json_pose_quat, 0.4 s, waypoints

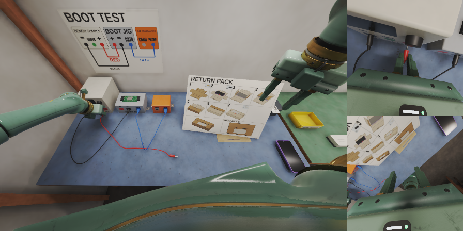R 277 -351 353, 0 0 -100, -74 -67 0, 50. L 607 303 50, 40 -9 -91, -23 -97 0, 10. Base. Head -13 55. Camera 123 -16 602, 56 -13 -82, -22 -97 0
{"right": {"position": [0.277, -0.351, 0.353], "rotation": [0.002, -0.914, 0.406, -0.001], "gripper": 0.050}, "left": {"position": [0.607, 0.303, 0.050], "rotation": [0.024, 0.972, -0.111, 0.206], "gripper": 0.010}, "base": [0.000, 0.000, 0.000], "head": [-0.226, 0.961]}

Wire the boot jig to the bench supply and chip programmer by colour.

{"right": {"position": [0.278, -0.351, 0.353]}, "left": {"position": [0.615, 0.301, 0.049], "rotation": [0.023, 0.972, -0.111, 0.206], "gripper": 0.000}}
